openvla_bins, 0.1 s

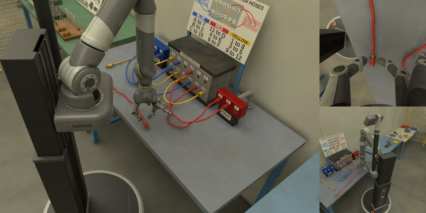R -75 48 1390, -4 76 64, 94 -19 29, 28, tips 0 -27 176, 30 123 158, 0 24 178, -30 125 157. Base. Camera 1026, 5 -74 -67

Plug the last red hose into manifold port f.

128 133 132 128 128 128 47 128 128 128 128 128 128 128 128 128 128 128 128 128 128 128
